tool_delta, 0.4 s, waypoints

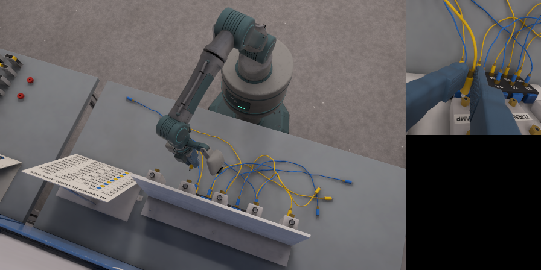R -88 1223 385, 21 97 -11, 90 -23 -37, 10. Base. Camera 1437, -4 93 37, 100 5 0

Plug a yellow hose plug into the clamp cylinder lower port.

R476510540499501494495 B500500500
